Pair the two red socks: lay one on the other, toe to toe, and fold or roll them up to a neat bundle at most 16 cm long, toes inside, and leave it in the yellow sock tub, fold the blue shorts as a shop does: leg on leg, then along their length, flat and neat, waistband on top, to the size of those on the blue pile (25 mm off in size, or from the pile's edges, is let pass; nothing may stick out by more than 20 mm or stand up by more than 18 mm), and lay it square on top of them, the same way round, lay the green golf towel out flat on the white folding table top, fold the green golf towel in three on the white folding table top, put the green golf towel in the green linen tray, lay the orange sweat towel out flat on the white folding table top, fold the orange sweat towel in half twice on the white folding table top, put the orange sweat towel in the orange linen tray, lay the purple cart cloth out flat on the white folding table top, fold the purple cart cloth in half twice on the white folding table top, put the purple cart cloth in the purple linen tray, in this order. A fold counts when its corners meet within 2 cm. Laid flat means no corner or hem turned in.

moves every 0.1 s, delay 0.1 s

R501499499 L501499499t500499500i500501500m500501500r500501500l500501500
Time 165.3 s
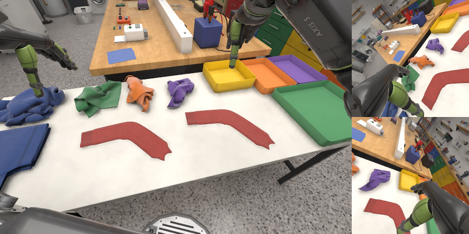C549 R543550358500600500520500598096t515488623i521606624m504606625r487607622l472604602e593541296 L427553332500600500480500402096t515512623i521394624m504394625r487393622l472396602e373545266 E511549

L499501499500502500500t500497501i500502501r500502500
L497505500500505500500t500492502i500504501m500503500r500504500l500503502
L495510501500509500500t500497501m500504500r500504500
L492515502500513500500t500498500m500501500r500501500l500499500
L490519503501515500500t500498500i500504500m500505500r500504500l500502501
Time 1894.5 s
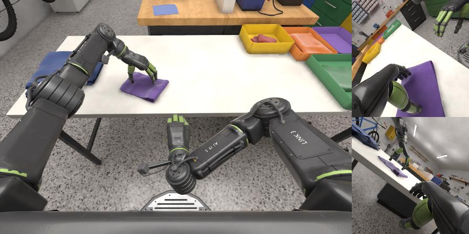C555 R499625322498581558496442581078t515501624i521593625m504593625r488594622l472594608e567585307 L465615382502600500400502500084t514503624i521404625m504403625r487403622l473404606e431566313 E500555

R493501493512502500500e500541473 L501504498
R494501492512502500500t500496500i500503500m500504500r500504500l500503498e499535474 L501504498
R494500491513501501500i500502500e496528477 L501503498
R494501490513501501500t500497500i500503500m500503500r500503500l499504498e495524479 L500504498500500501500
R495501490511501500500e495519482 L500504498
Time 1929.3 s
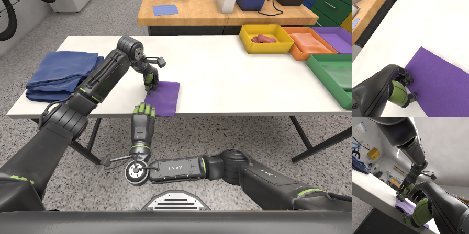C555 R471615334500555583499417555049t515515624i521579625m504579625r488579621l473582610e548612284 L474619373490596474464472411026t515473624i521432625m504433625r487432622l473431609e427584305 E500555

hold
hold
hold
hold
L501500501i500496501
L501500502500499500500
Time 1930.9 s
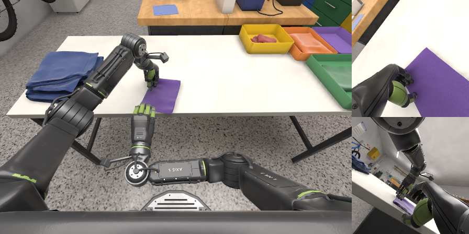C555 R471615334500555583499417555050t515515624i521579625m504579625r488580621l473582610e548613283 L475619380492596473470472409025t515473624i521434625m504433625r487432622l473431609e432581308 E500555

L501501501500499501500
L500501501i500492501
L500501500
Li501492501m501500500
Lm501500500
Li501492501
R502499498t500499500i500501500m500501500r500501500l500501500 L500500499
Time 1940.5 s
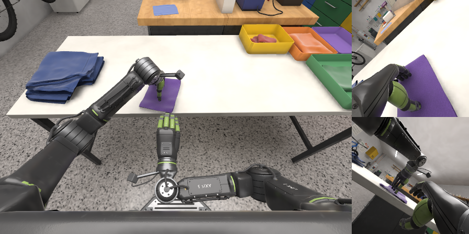C555 R492620324501554584500416554074t514502624i521591625m504592625r487592621l473590609e569618274 L485620372500600502496502400074t514497625i521408625m504407626r487408622l473410609e428594299 E500555

L502501488500494500500t501495500i500504500m500502499
L502501488500494500500t501490500i500507500m500503499
L503501489500495500500m500504500r500503500l499499499
L503501489500496500500t501496500i500504500m500504500r500504500l499500499
L502501489500496500500i500504500m500505500r500507500l499502499
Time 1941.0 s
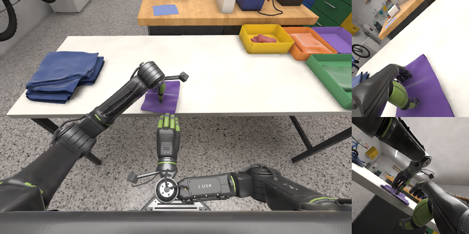C555 R492620324501555584500416555074t514502624i521591625m504592625r487592621l473590609e569618274 L486620367500600501507501400060t514487625i521415625m504410625r487413622l474415610e429596298 E500555

L502502488500496500500m500505500r500507500l499503499
L502501489500497500500i500503500m500504500r500506500l499503498
L502501490i500502500m500504500r500504500l499503499
L501501492499499500500i500502500r500503500
L500501494t501501499m500503500r500503500l500502500
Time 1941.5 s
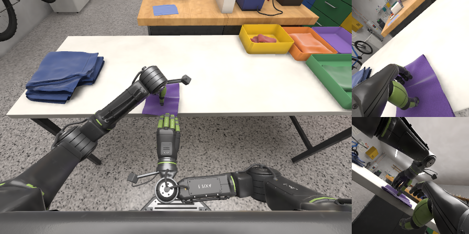C555 R492620324501555584500416555074t514502624i521591625m504592625r487592621l473590609e569618274 L487620362500600501512501401053t514485625i521419625m504416625r487422622l473420609e430598297 E500555

L501501496l500502500
L501501497i500502500m500502500r500502500l500502500
Lt500501500m500502500
Ll500501500
Lm500502500r500501500l500501500
L500499499501500500500
L500499498503500501500i500499500r500498500l500498500
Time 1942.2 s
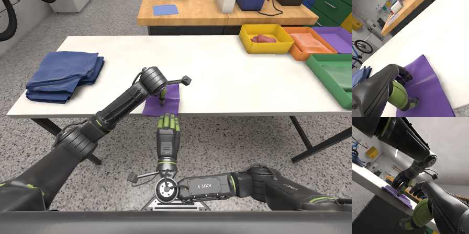C555 R492620324501555584500416555074t514502624i521591625m504592625r487592621l473590609e569618274 L487620361500600501512501401051t515486624i521421625m504418625r487425622l473423609e430599296 E500555

L500500497504500501500r500495500l500495500
L501499497506500501500r500494500l500494500
L501499496507500501500
L501499496506499501500t500502500
L500499496505499500500
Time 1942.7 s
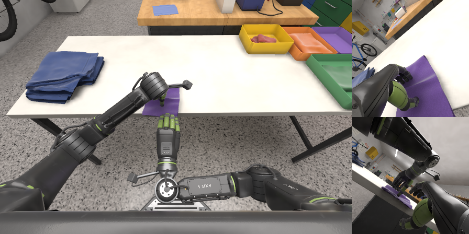C555 R492620324501555584500416555074t514502624i521591625m504592625r487592621l473590609e569618274 L487619361498599510512510401050t515485624i521420625m504420625r487420622l473418609e428600295 E500555

L500500496504499500500t500503501
L500500497503499501500
Lt500504501
hold
Lt500505500
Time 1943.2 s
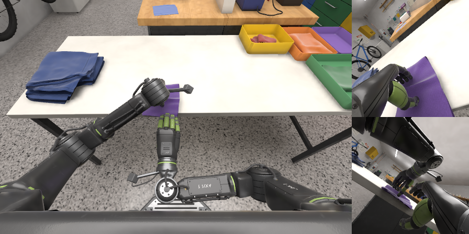C555 R492620324501555584500416555074t514502624i521591625m504592625r487592621l473590609e569618274 L487619360497599516514516402050t515485625i521420625m504420625r487419622l473417609e428601293 E500555

hold
Lt500505500
Lt500505500
L500500498
L500500497t501505500
L500500496
L500501496
L501501496
L501500496
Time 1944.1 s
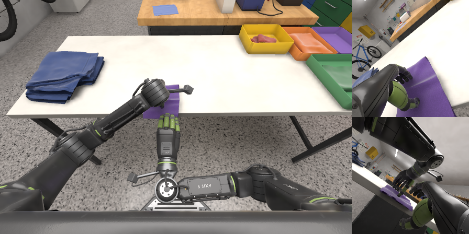C555 R492620324501555584500416555074t514502624i521591625m504592625r487592621l473590609e569618274 L487619359497599516514516402053t515488624i521420625m504420625r487419622l473417609e428601293 E500555

L500500496
L500501496t500502500
hold
L500500496
Lt499502500
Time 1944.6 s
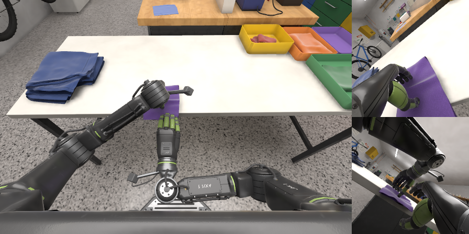C555 R492620324501555584500416555074t514502624i521591625m504592625r487592621l473590609e569618274 L487619358497599516514516402053t516487624i521420625m504420625r487419622l473417609e427602293 E500555

hold
hold
R499501499 L501494499
R498502498 L500487499t499501500
R498503498 L500480500
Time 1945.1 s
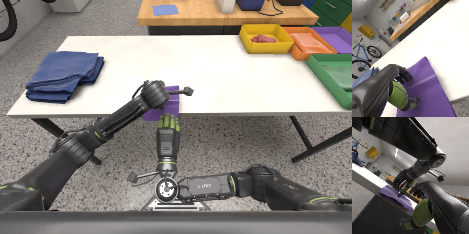C555 R492620324501555584500416555074t514502624i521591625m504592625r487592621l473590609e569618274 L487618357497599516514516402053t515488624i521420625m504420625r487419622l473417609e427602293 E500555

R498503498 L500476500t500499500
R497502499 L496475501500502500500t500498500
R497502500501500501500 L490476502500505500500t500499500i500499500m500499500r500499500l500499500
R497502502 L484477503500507500500
R497501503501500500500m500499500r500499500l500503499 L479478504500509500500l500499500
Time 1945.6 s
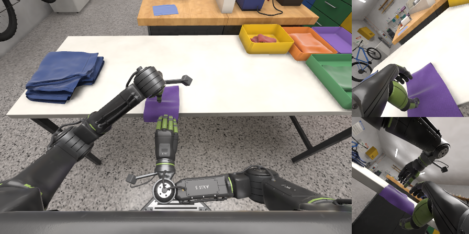C555 R490622324500554584500416554074t514502624i521591625m504592625r487592621l473590609e567618273 L484606358498599516511516402053t515488624i521420625m504420625r487419622l473417609e426597296 E500555

R498500504 L474479505501511500500i500499500
R498500504501500500500t501501500i500499500 L472480505501512499500e468487494
R498501504 L473482504501511499500e469487493
R498501504 L473483504501511500500
R498501505 L474485503501511500500
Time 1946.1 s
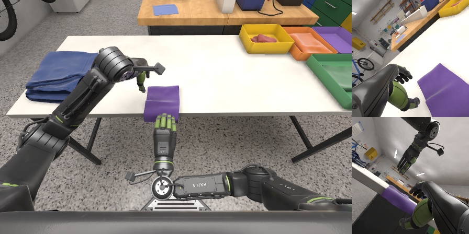C555 R489623326500553585500415553073t515503624i521591625m504591625r487591621l473593608e566618274 L471596361502599517491517402054t515488624i521419625m504419625r487419622l473416609e412591294 E500555

R498501506m500499500r500499500l500499500 L475487503501511500500
R498501506 L474488502501511500500
R498500507 L473488502501511499500
R499500509 L472489502501511499500
R499500509t500501500i500499500m500499500l499503499 L471490502501511499500
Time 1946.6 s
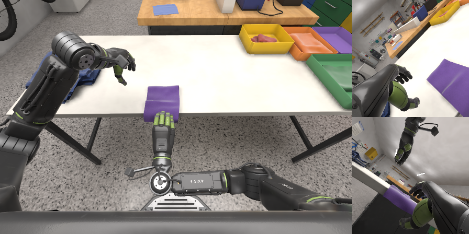C555 R487624330500553585500415553072t515503624i521590625m504590625r488590621l474589609e564618275 L456589363506598518471519406054t515488624i521419625m504419625r487419622l473416609e399585287 E500555

R499500510 L472490502501511500500
R499500511r500499500l499503499e499495507 L472491502501511500500
R500500512 L472491503501510500500
R500500513t500501500i500499500m500499500r500499500 L473492503500509500500
R500500513 L476493502500508500500
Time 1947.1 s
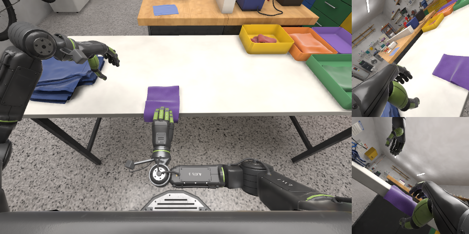C555 R487625336500553585500415553071t515504624i521589625m504589625r488590621l473589609e564616278 L440585365510598518452521415054t515488624i521419625m504419625r487419622l473416609e390580281 E500555

R501499512 L480495501500507500500
R501498508 L486496500500505500500
R501498505 L491497500500503500500
R501499503 L496498500
L499498499
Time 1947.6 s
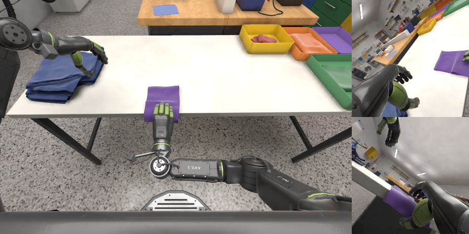C555 R487625342500553585500415553069t515505624i521589625m504589625r488589621l473589609e563615280 L431582366513598517443521421054t515488624i521419625m504419625r487419622l473416609e387578279 E500555

hold
hold
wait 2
R501499501
R501499504500499500500t500501500i500499500r500499500l499501500
R501499506
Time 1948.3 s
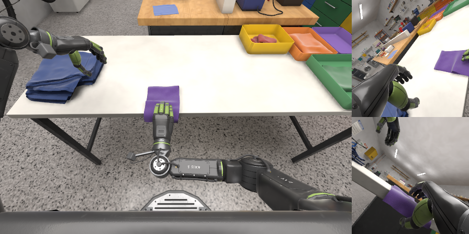C555 R487625343500553585500415553069t515505624i521589625m504589625r488589621l473589609e563615280 L430582366512598517443521421054t515488624i521419625m504419625r487419622l473416609e387577279 E500555

R502499507t500502500i500498500r500498500
R502499505m500499500r500499500 L501499499
R501498503m500500501r500496500l500497500
R501497500t500506500i500496500m500498500r500494500l500494500
R501496498t500505500m500495500r500496500l500497500
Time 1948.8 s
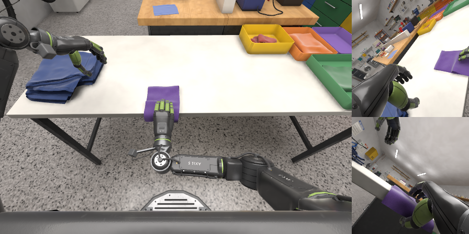C555 R487625346500553585500415553066t515506624i521587625m504588625r488587621l472589609e564614281 L430582366512598517443521421054t515488624i521419625m504419625r487419622l473416609e387577279 E500555

R501496497l500499500
R501496497t500502500i500498500m500499500r500496500l500497500
R501495496t500508500i500495500m500499500r500495500l500495500
R501496495t500504500m500495500r500496500e500498503
R501496495m500495500e500498502
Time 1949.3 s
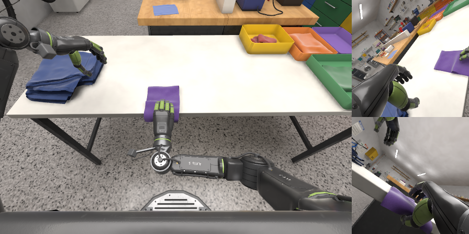C555 R487623345500553585500415553053t515514624i521581625m504584625r488579621l472581609e564614282 L430582366512598517443521421054t515488624i521419625m504419625r487419622l473416609e387577279 E500555

R501496495t499502500i500496500m500495500r500498500l500498500
R501496495t499500500i500500501m501500500r500496500l500496500
R501497496t500505500i500498500m500499500r500496500
R501497497t500504500i500497500m500495500
R501497497t500504500i500495500m500495500r500497500l500497500
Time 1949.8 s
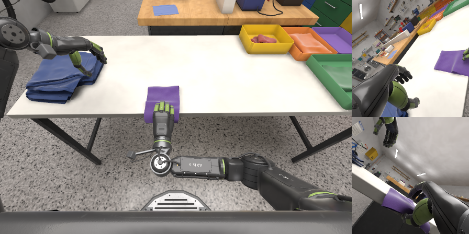C555 R487622343500553585500415553048t515516624i521578626m504580625r488576621l472577609e564614281 L430583366512598517443521421054t515488624i521419625m504419625r487419622l473416609e387578279 E500555

R501497497t500503500i500495500m500495500r500497500
R501497498t500504500i500495500m500495500r500496500l500496500
Ri500496500m500495500r500497500
R501498500i500498500m500499500r500495500l500495500
Rt500508498i500496499m500499499r500495500l500495500
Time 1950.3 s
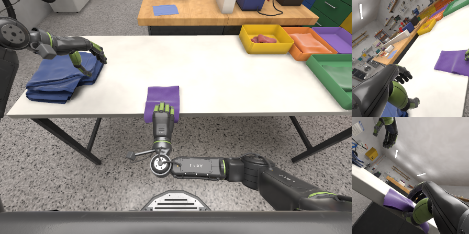C555 R487621342500553585500415553034t515522624i521570625m504571625r488571621l472573609e564614281 L430583366512598517443521421054t515488624i521419625m504419625r487419622l473416609e387577279 E500555

R500498499t500501500i500499500m500499500r500495500l500495500
R500498499t500506499i500496500m500497500
R501498499t500499501i500500501r500502500l501502500
Rt500504500i500498500m500499500r500499500l501499500
Rt500498501i500501500m500499500r500503500l500503500
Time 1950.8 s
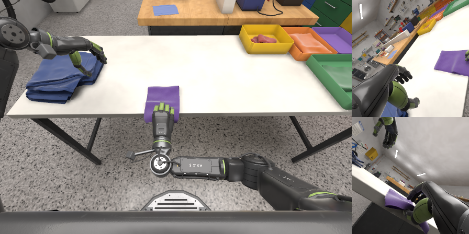C555 R487620342500553585500415553026t515527624i521567625m504569625r488567621l472568609e564614281 L430583366512598517443521421054t515488624i521419625m504419625r487419622l473416609e387577279 E500555

Rt500499500i500499500m500501500r500499500l500499500
Ri500501500m500499500r500502500l500502500
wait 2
R501498499501500500500i500499500m500501500r500497500l500497500
Rt500504499i500497499m500499500r500495500l500495500
R500497500502500500500t500503500i500497500m500497500r500498500l500498500
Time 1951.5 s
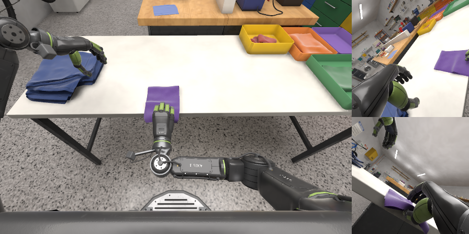C555 R487620342500552585500415552026t515526624i521567625m504568625r488567622l473568609e564614281 L430583366512598517443521421054t515488624i521419625m504419625r487419622l473416609e387578279 E500555

R500496500503500500500t500504500i500499500m500499500r500497500l500497500
R500496499503500500500t500502501i500498501m500496501r500499500l500499500
R501496499503500500500t500501500i500499500m500499500r500496500l500496500
R501496499504500500500t500505499i500496499m500497499r500496500
R501497499503500500500t500504500i500495500m500494500l500497500
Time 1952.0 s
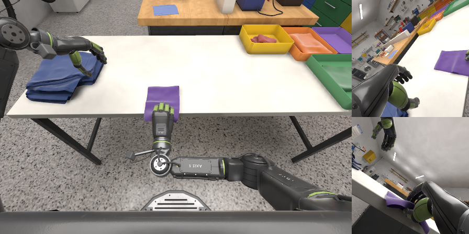C555 R487618342500548588500412548019t515530624i521564625m504564625r488562622l472564609e564614282 L430583366512598517443521421054t515488624i521419625m504419625r487419622l473416609e387577279 E500555

R501498499503500500500m500496500
R501498499t500502501i500497501m500496501r500497500l500497500
R501498499502500500500t500503500i500496500m500496500
R501498499502500500500t500503499i500497499m500498499r500494500l500494500
R501499499502500501500t500504500i500494500m500495500
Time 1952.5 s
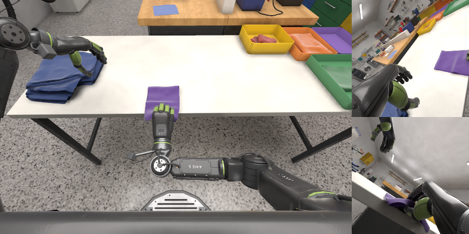C555 R487618342500544590499410544008t515535624i521558626m504558626r488557622l472560609e564614282 L430583366512598517443521421054t515488624i521419625m504419625r487419622l473416609e387577279 E500555

Rt500504500i500495500m500495500r500495500l500494500
R500499499501500500500i500495500r500495500l500494500
Rt500505500i500493499m500494500r500495500l500494500
Rt500506500i500493499m500494500r500495500
Ri500493498m500494499
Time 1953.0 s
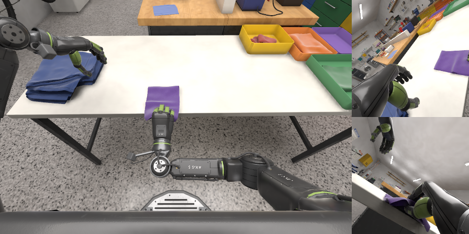C555 R487618342500542591500409542002t515536625i521553626m504553626r488549622l472551610e564614282 L430583366512598517443521421054t515488624i521419625m504419625r487419622l473416609e387577279 E500555

Rt500508498m500497498
Rt501516495i499492497m500495497
Rt502522493i499490496m500494497
Rt502522492i499489496
R502499499
Rm501494497
hold
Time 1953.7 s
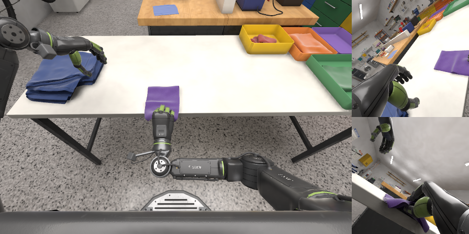C555 R487618342500542591500409542000t516536626i523550626m503551626r488547622l472549609e564614282 L430583366512598517443521421054t515488624i521419625m504419625r487419622l473416609e387577279 E500555

hold
Rt501522493
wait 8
R501495500
R501490500
R500486501499501500500
R500484503e498496508
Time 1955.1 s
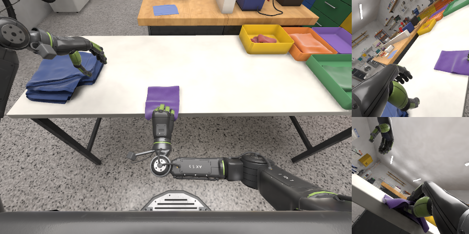C555 R487616343500542591500409542000t516536626i523551626m504551626r488547622l472549609e564614282 L430583366512598517443521421054t515488624i521419625m504419625r487419622l473416609e387578279 E500555

R500482504499500500500e499494509
R501481504e500495507
R502480505e500495507
R502481506499500500500e499495507
R501481507e498494508
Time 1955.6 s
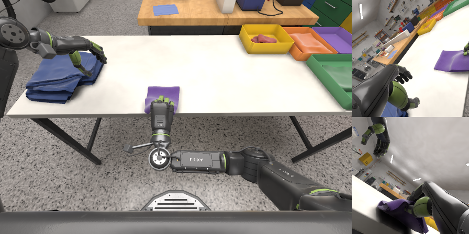C555 R487606345500544590500410544000t516536626i523551626m504551626r488547622l472549609e564611286 L430582366512598517443521421054t515488624i521419625m504419625r487419622l473416609e387577279 E500555

R500481509499500500500
R500482510499500500500
R501482510499500500500
R501483510
R501482511499500501500
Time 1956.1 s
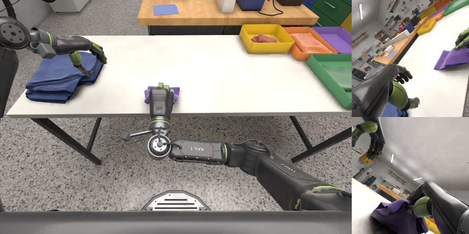C555 R487597350501546589500411546000t515536626i523551626m504551626r488547622l472549609e563608290 L430582366512598517443521421054t515488624i521419625m504419625r487419622l473416609e387577279 E500555

R501483511499500501500
R502484511499500500500
R502484512499500500500e499489510
R501484512499500500500e498489511
R502484512499500500500
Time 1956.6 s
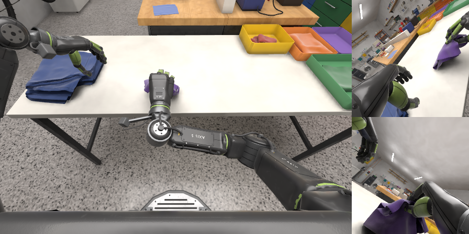C555 R487589357500548588500412548000t515536626i523551626m504551626r488547622l472549609e562603294 L430582366512598517443521421054t515488624i521419625m504419625r487419622l473416609e387577279 E500555

R502484512499500500500
R502484512499500500500
R502485512498500500500
R502484512
R502484511499500500500
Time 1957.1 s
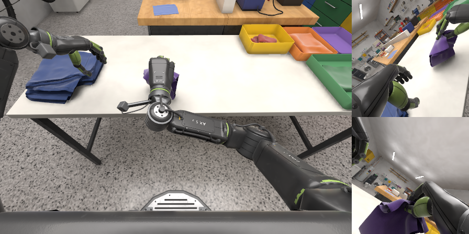C555 R487581364501551586500414551000t515536626i523551626m504551626r488547622l472549609e561599299 L430582366512598517443521421054t515488624i521419625m504419625r487419622l473416609e387577279 E500555

R502485509499500500500
R501487507499500500500
R501490505499500501500
R501493503e500493505
R502496502e501495503
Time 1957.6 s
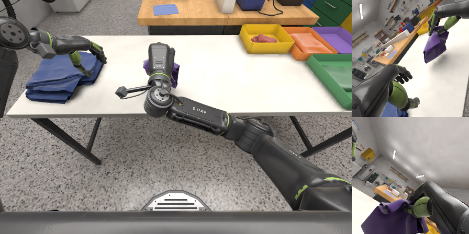C555 R488574370500553585500415553000t515536626i523551626m504551626r488547622l472549609e559595302 L430582366512598517443521421054t515488624i521419625m504419625r487419622l473416609e387577279 E500555

hold
hold
hold
hold
hold
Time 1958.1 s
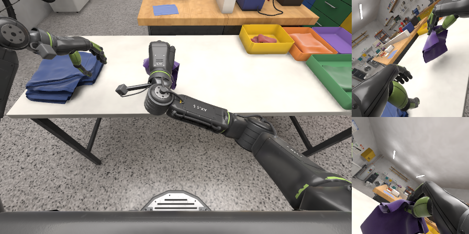C555 R488574370500553585500415553000t515536626i523551626m504551626r488547622l472549609e560594302 L430582366512598517443521421054t515488624i521419625m504419625r487419622l473416609e387577279 E500555

hold
hold
hold
hold
hold
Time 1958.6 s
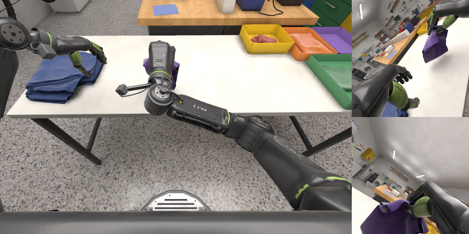C555 R488574370500553585500415553000t515536626i523551626m504551626r488547622l472549609e560594302 L430582366512598517443521421054t515488624i521419625m504419625r487419622l473416609e387577279 E500555

hold
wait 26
R501498499
R503494500
R506489502
R510484505
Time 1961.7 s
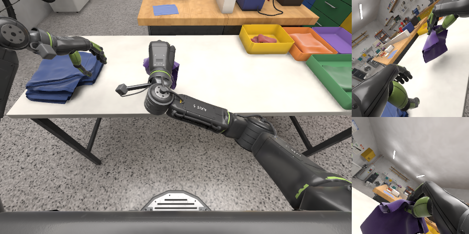C555 R488573370500553585500415553000t515536626i523551626m504551626r488547622l472549609e560594302 L430582366512598517443521421054t515488624i521419625m504419625r487419622l473416609e387577279 E500555

R513481506500499500500
R515479506
R517479506
R518480504500500500500e512489506
R519483503
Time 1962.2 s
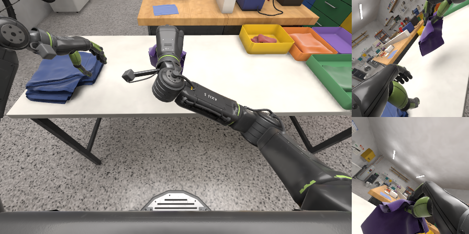C555 R495563374500553585500415553000t515536626i523551626m504551626r488547622l472549609e564590305 L430582366512598517443521421054t515488624i521419625m504419625r487419622l473416609e387577279 E500555

R520485502
R522487502
R524488501
R525489501
R526489500e521493498
